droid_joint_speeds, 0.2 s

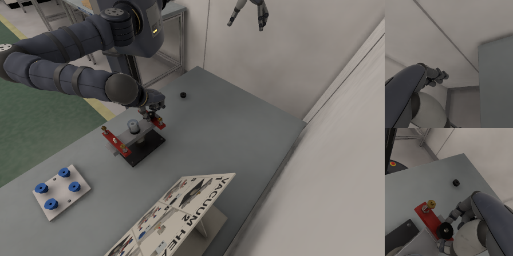R joints 84 116 -85 117 129 -85 -85, 254 -441 117, 1 0 -100, 11 99 0, 16, tips 14 25 125, 15 68 126, 6 45 69, -10 42 62, -21 41 56. L joints 111 4 -79 85 -107 98 -102, 523 -84 313, 0 0 -100, -100 0 0, 96, tips 15 12 123, 21 -106 124, 4 -106 125, -13 -107 122, -28 -104 102. Torso joints 622. Base. Camera 487 -830 587, -12 61 -78, 97 23 3

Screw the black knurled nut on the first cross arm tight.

[0.00, 0.00, 0.00, 0.00, 0.00, 0.00, 0.00, 0.80, -0.031, 0.003, 0.000, 0.035, -0.004, 0.000, 0.000, 0.000, 0.000, 0.000, 0.000, 0.000, 0.000, 0.000, 0.000, 0.00, 0.00, 0.00, 0.00, 0.00, 0.00, 0.00, 0.00, 0.000, 0.000, 0.000, 0.000, 0.000, 0.000, 0.000, 0.000, 0.000, 0.000, 0.000, 0.000, 0.000, 0.000, 0.000, 0.000, 0.000, 0.000, 0.00]
